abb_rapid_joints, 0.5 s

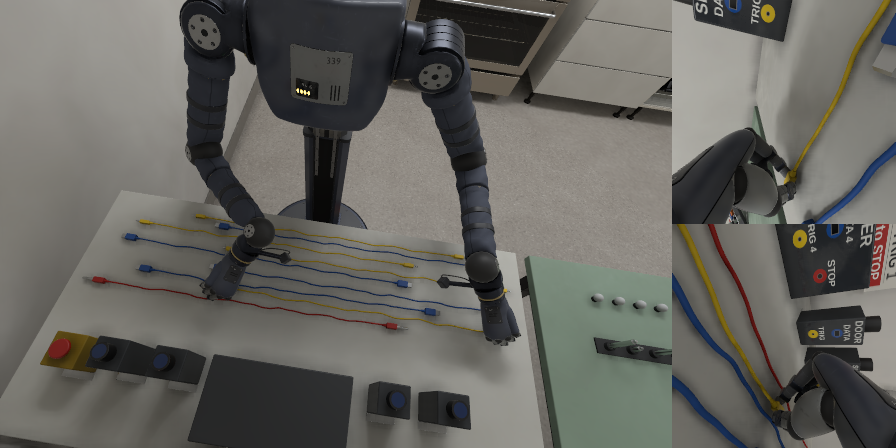R joints 12 17 -44 100 -32 -90 28, 478 -209 13, 0 -64 -76, 100 0 0, 0, tips 12 33 125, 16 53 126, 6 44 72, -10 40 63, -21 39 57. L joints -6 34 5 93 -5 -51 -1, 474 547 14, 0 65 -76, -100 0 0, 0, tips 15 -37 124, 16 -58 126, 6 -44 69, -10 -40 61, -21 -40 55. Torso joints 816. Base. Camera 698 86 850, -49 -1 -87, -14 99 7
T_ROB_R: MoveAbsJ [11.7,17.3,-43.9,100.0,-31.6,-90.3,28.0], vmax, fine, tool0;
T_ROB_R: g_MoveTo 0.0;
T_ROB_R: Set_thumb [11.7,33.3,125.2];
T_ROB_R: Set_index [16.3,52.7,125.8];
T_ROB_R: Set_middle [6.3,43.7,71.5];
T_ROB_R: Set_ring [-10.0,40.1,63.3];
T_ROB_R: Set_little [-20.9,39.0,56.9];
T_ROB_L: MoveAbsJ [-6.2,34.0,4.6,93.2,-5.5,-50.9,-0.9], vmax, fine, tool0;
T_ROB_L: g_MoveTo 0.0;
T_ROB_L: Set_thumb [14.9,-37.3,123.6];
T_ROB_L: Set_index [15.8,-57.9,125.5];
T_ROB_L: Set_middle [6.4,-44.0,68.8];
T_ROB_L: Set_ring [-9.7,-40.4,60.8];
T_ROB_L: Set_little [-20.8,-40.0,54.7];
Set_torso [816.2];
Set_base [0.0,0.0,0.0];

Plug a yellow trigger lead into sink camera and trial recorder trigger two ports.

T_ROB_R: MoveAbsJ [11.5,17.4,-43.9,99.9,-31.4,-90.1,28.1], vmax, fine, tool0;
T_ROB_R: Set_thumb [16.6,57.0,117.8];
T_ROB_R: Set_index [19.7,33.2,118.1];
T_ROB_R: Set_middle [6.3,43.7,65.8];
T_ROB_R: Set_ring [-9.9,40.5,58.6];
T_ROB_R: Set_little [-20.6,39.1,52.7];
T_ROB_L: MoveAbsJ [-6.1,34.0,4.5,93.0,-5.1,-51.2,-1.1], vmax, fine, tool0;
T_ROB_L: Set_thumb [16.5,-51.8,118.7];
T_ROB_L: Set_index [18.7,-40.7,118.8];
T_ROB_L: Set_middle [6.5,-44.1,63.8];
T_ROB_L: Set_ring [-9.7,-40.8,57.4];
T_ROB_L: Set_little [-21.0,-40.5,51.9];
